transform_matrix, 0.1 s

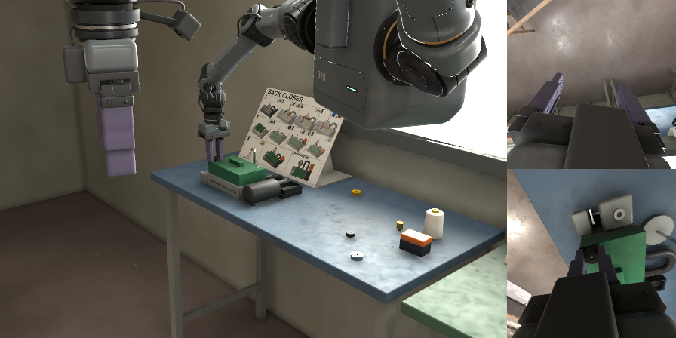R 129 -821 926, 0 -1 -100, -96 -27 1, 24. L 540 373 1353, 0 0 -100, 0 -100 0, 94. Base. Camera 587 1011 1550, -29 -90 -33, -95 31 1
right matrix: 0.269 -0.963 -0.003 0.129 -0.963 -0.269 -0.010 -0.821 0.009 0.006 -1.000 0.926; gripper: 0.024
left matrix: 1.000 0.000 0.000 0.540 0.000 -1.000 -0.001 0.373 0.000 0.001 -1.000 1.353; gripper: 0.094
base: 0.000 0.000 0.000

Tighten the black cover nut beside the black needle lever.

right matrix: 0.246 -0.969 0.002 0.131 -0.969 -0.246 -0.003 -0.819 0.003 -0.001 -1.000 0.926; gripper: 0.000
left matrix: 1.000 0.000 0.000 0.540 0.000 -1.000 0.000 0.374 0.000 0.000 -1.000 1.353
